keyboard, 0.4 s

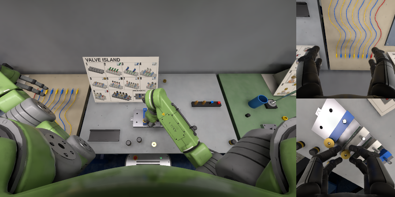R 32 666 217, 0 100 0, 76 0 65, 17, tips 18 -17 147, 18 16 146, -18 17 146, -18 -17 147. L -574 500 306, 0 100 0, -100 0 0, 126, tips 18 74 147, 18 -74 147, -18 -74 147, -18 74 147. Base. Head 0 62. Camera 752, 0 88 47, 100 0 0

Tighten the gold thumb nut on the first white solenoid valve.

R> f2 q13
